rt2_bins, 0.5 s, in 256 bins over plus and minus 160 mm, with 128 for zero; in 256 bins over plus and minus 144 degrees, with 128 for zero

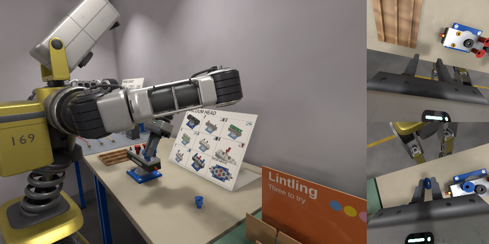R 266 -99 162, -49 10 -86, 22 98 0, 17. L 317 232 191, 1 -1 -100, -15 -99 1, 44. Base. Camera -137 -681 405, 70 69 -20, 70 -71 -5

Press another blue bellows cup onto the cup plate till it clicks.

0 156 220 163 128 128 129 255 120 192 128 128 128 128 153 128 128 128
